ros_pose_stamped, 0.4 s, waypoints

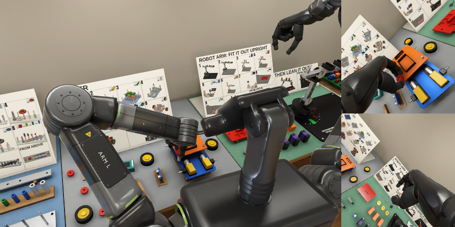R 461 -350 409, 0 0 -100, 91 42 1, 17, tips 15 24 124, 15 69 126, 6 44 74, -10 40 66, -21 40 59. L 380 41 103, 0 1 -100, -99 13 0, 17, tips 16 -29 125, 24 -61 125, 6 -62 126, -10 -42 56, -22 -42 51. Base. Camera -156 249 758, 73 -23 -64, -30 -95 0
right_pose: {position: {x: 0.4605, y: -0.3504, z: 0.4093}, orientation: {x: 0.538, y: 0.843, z: 0.003, w: 0.001}}
right_gripper: {position: 0.0173}
right_thumb: {thumb_x: 0.0154, thumb_y: 0.0242, thumb_z: 0.1241}
right_index: {index_x: 0.0154, index_y: 0.0693, index_z: 0.1257}
right_middle: {middle_x: 0.0065, middle_y: 0.0436, middle_z: 0.0738}
right_ring: {ring_x: -0.0098, ring_y: 0.0401, ring_z: 0.0658}
right_little: {little_x: -0.0208, little_y: 0.0396, little_z: 0.0593}
left_pose: {position: {x: 0.3805, y: 0.0412, z: 0.1028}, orientation: {x: -0.659, y: 0.752, z: 0.004, w: 0.001}}
left_gripper: {position: 0.0173}
left_thumb: {thumb_x: 0.0160, thumb_y: -0.0293, thumb_z: 0.1246}
left_index: {index_x: 0.0237, index_y: -0.0608, index_z: 0.1250}
left_middle: {middle_x: 0.0057, middle_y: -0.0623, middle_z: 0.1256}
left_ring: {ring_x: -0.0103, ring_y: -0.0421, ring_z: 0.0560}
left_little: {little_x: -0.0221, little_y: -0.0420, little_z: 0.0508}
base: {forward: 0.0000, left: 0.0000, turn_left: 0.000}

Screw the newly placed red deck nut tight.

right_pose: {position: {x: 0.4608, y: -0.3507, z: 0.4092}, orientation: {x: 0.538, y: 0.843, z: 0.002, w: 0.001}}
right_gripper: {position: 0.0179}
right_thumb: {thumb_x: 0.0158, thumb_y: 0.0238, thumb_z: 0.1247}
right_index: {index_x: 0.0153, index_y: 0.0684, index_z: 0.1254}
right_middle: {middle_x: 0.0065, middle_y: 0.0437, middle_z: 0.0738}
right_ring: {ring_x: -0.0099, ring_y: 0.0401, ring_z: 0.0658}
right_little: {little_x: -0.0210, little_y: 0.0392, little_z: 0.0600}
left_pose: {position: {x: 0.3808, y: 0.0409, z: 0.1032}, orientation: {x: -0.404, y: 0.915, z: 0.002, w: 0.002}}
left_gripper: {position: 0.0022}
left_thumb: {thumb_x: 0.0143, thumb_y: -0.0424, thumb_z: 0.1207}
left_index: {index_x: 0.0226, index_y: -0.0573, index_z: 0.1246}
left_middle: {middle_x: 0.0056, middle_y: -0.0559, middle_z: 0.1234}
left_ring: {ring_x: -0.0105, ring_y: -0.0422, ring_z: 0.0561}
left_little: {little_x: -0.0215, little_y: -0.0413, little_z: 0.0511}
base: {forward: 0.0000, left: -0.0001, turn_left: 0.000}
